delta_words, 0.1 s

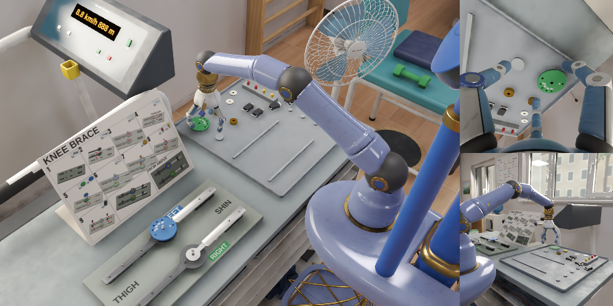R -67 1060 1178, -2 100 2, -77 -3 64, 92, tips 0 -54 147, 47 27 147, -47 27 147. Base. Camera 1138, 1 72 69, 100 -1 0

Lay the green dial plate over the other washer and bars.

R left 8 down 9 away 21 tipaway 1 tipleft 1 open 1t500499500i500500500m500500500 B500500500
